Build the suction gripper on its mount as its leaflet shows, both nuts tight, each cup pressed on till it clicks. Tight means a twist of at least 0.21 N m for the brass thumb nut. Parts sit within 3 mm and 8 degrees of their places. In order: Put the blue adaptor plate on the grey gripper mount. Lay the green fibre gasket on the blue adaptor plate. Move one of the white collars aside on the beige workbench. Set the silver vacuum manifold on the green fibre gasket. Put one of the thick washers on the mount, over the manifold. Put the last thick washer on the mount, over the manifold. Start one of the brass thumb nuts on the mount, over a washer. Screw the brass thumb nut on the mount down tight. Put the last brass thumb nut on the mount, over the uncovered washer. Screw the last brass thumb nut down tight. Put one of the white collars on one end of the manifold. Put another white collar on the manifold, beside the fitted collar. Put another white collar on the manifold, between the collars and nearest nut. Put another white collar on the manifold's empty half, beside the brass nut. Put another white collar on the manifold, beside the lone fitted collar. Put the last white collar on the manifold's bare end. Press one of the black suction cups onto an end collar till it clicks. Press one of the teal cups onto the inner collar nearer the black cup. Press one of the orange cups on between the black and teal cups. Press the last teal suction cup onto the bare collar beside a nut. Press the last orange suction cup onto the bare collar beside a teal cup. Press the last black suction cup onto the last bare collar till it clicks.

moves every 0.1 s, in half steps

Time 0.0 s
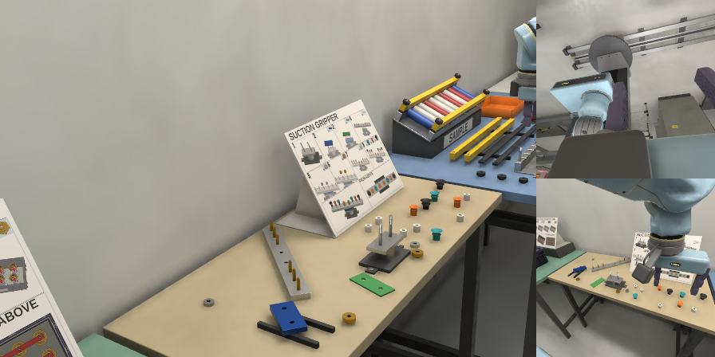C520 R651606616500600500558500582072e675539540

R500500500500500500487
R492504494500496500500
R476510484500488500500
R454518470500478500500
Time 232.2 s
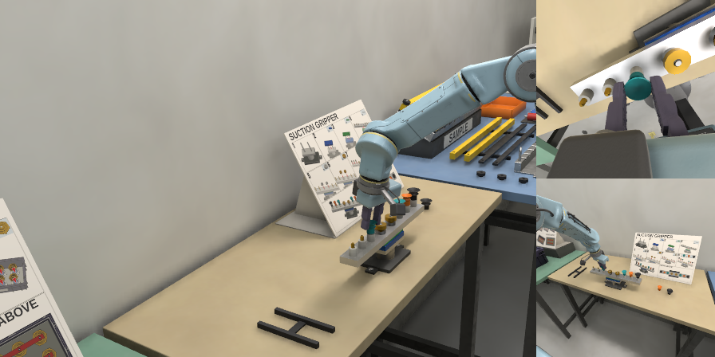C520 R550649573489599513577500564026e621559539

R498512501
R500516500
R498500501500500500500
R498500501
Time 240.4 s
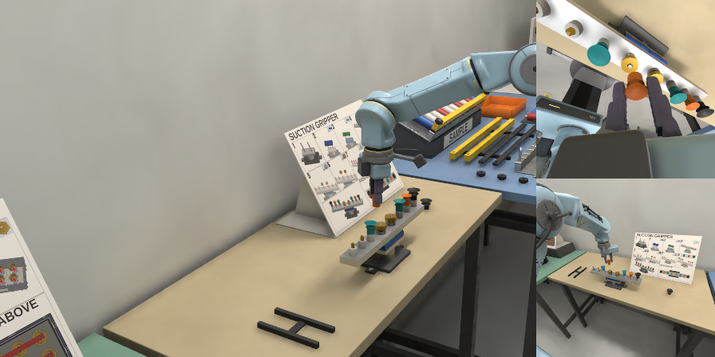C520 R556637581500600500483499599022e628560552

R454496411
R456510419
R464522436
R479530463
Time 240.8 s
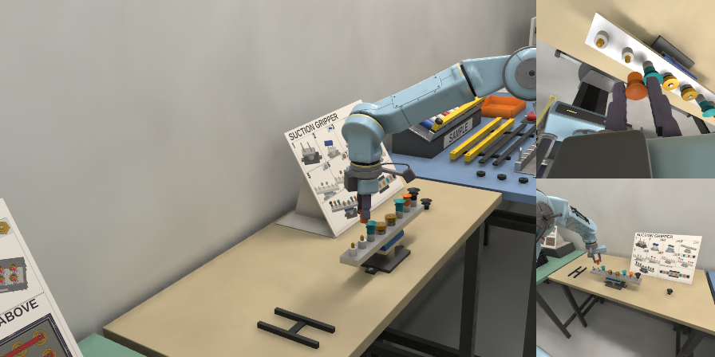C520 R547640565500600500483500599022e622561546

R491530486
R499520498
R500508500
hold
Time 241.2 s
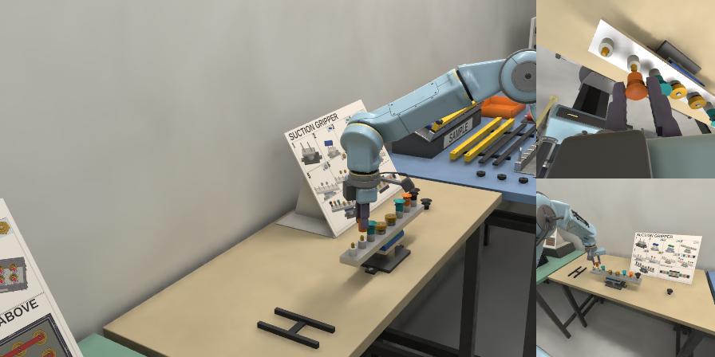C520 R547644564500600500483500599022e620562546

hold
hold
R500504500
R498508501
R498512501
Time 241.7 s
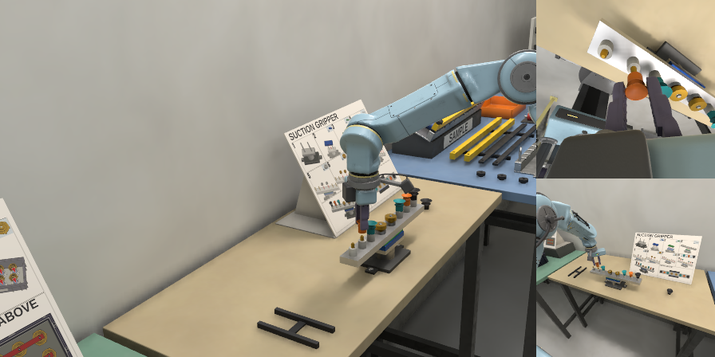C520 R546645564500600500483500599022e620563546

R499510498
R499510498
R498510501
R498510501
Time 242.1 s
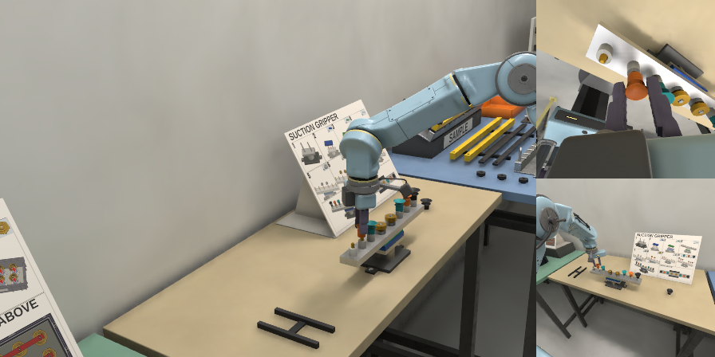C520 R546648564500600500483500599022e619563547

R500508500
R500510500
R500512500
R500510500
